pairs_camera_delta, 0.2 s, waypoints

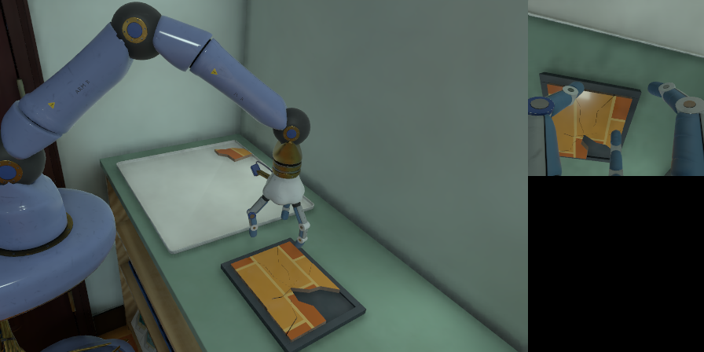R 35 121 899, -8 87 49, 96 -6 26, 102, tips 0 -59 147, 51 29 147, -51 29 147. Base. Camera 616, 8 -86 -50

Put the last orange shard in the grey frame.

position x=-28 y=-53 z=+83 rotation rx=+0.3 ry=+0.7 rz=+0.8 grip=+1 thumb thumb_x=+0 thumb_y=+0 thumb_z=+0 index index_x=+0 index_y=-1 index_z=+0 middle middle_x=+0 middle_y=+0 middle_z=+0 | base forward=+0 left=+0 turn_left=+0.0
